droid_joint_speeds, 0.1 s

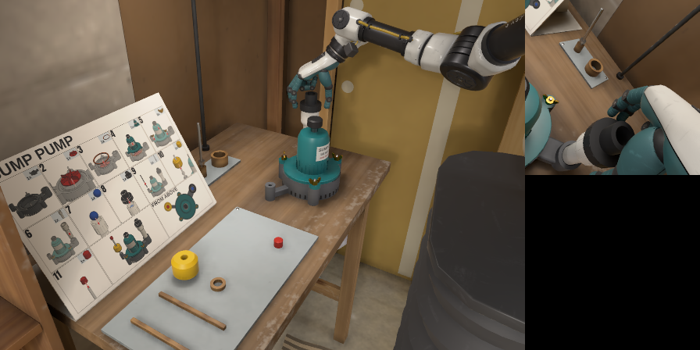R joints 23 53 66 69 -68 -38, 474 -583 985, -1 0 -100, 96 28 -1, 70, tips 15 4 125, 24 89 125, 7 90 125, -10 40 66, -22 39 60. Torso joints 462. Base. Camera 175 446 1410, 34 -78 -52, -92 -40 0

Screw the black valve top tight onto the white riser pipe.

[0.82, -0.20, -0.99, -0.04, -0.70, -1.44, 0.31, -0.001, 0.036, 0.000, -0.001, -0.046, 0.000, 0.000, -0.041, 0.000, 0.000, 0.000, 0.000, 0.000, 0.000, 0.000, 0.000, 0.000, 0.000, 0.00]
